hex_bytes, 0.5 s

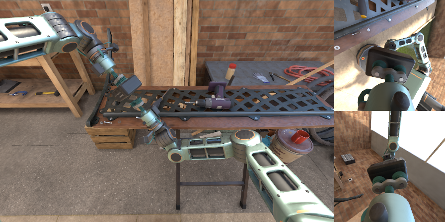R -118 340 400, -60 -73 34, 56 -68 -47, 40. L -161 288 435, 59 74 -33, 58 -67 -47, 0. Camera 1336, 0 70 71, 100 0 0

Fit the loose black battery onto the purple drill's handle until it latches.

80C80391E800800800FFF802805803800800800FFF
